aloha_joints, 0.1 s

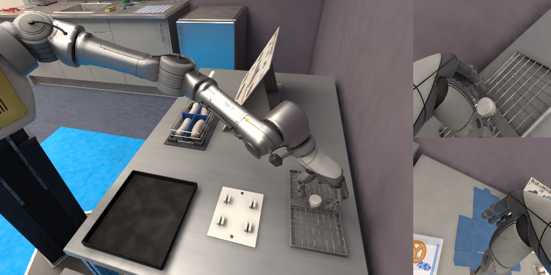R joints 60 64 -35 115 -118 92 -126, 585 -220 258, 0 0 -100, 100 0 0, 104, tips 9 -10 133, 25 112 135, 7 113 135, -11 113 131. L joints 58 44 -54 53 52 -51 36, 853 432 41, 0 0 -100, -98 -19 0, 48, tips 13 -19 134, 26 -83 135, 7 -83 136, -11 -44 71. Torso joints 747. Base. Camera 902 -26 583, -51 58 -63, 78 62 -7
[1.015, 0.776, -0.948, 0.928, 0.905, -0.882, 0.626, 0.46, 0.013, -0.019, 0.134, 0.026, -0.083, 0.135, 0.007, -0.083, 0.136, -0.011, -0.044, 0.071, 1.055, 1.125, -0.603, 2.011, -2.057, 1.607, -2.196, 1.00, 0.009, -0.010, 0.133, 0.025, 0.112, 0.135, 0.007, 0.113, 0.135, -0.011, 0.113, 0.131, 0.747, 0.000, 0.000, 0.000]

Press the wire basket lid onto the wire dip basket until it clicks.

[1.014, 0.773, -0.949, 0.924, 0.902, -0.876, 0.627, 0.46, 0.013, -0.019, 0.134, 0.026, -0.083, 0.135, 0.007, -0.083, 0.135, -0.011, -0.044, 0.071, 1.054, 1.125, -0.603, 2.011, -2.057, 1.607, -2.196, 1.00, 0.009, -0.010, 0.133, 0.025, 0.112, 0.135, 0.007, 0.113, 0.135, -0.011, 0.113, 0.131, 0.747, 0.000, 0.000, -0.001]
